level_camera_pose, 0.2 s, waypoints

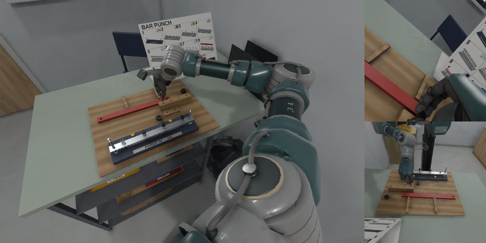R -88 449 544, 0 100 0, -47 0 88, 6, tips 16 35 124, 24 55 125, 6 57 125, -10 41 57, -21 41 52. Base. Camera 1349, 0 76 65, 100 0 0
R478612386500600500453500588006t500500500i500500500m500500500r500500500l500500500 B500500500

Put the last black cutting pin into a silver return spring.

R478612386500600500453500588000t501511497i499495498m500494497r500502499l500501499
